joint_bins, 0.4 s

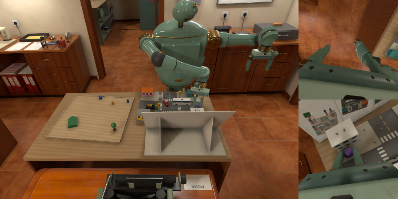R joints 101 -11 -112 85 -149 102 -90, 492 79 68, 55 -17 -82, -32 -95 -1, 28. L joints -9 87 42 117 160 -149 88, 340 458 243, 0 0 -100, 0 -100 0, 110. Torso joints 310. Base. Camera 1379 -170 812, -79 -4 -61, -2 100 -4

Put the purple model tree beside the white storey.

128 128 128 127 128 127 128 44 128 128 128 128 128 128 128 255 128 128 128 128
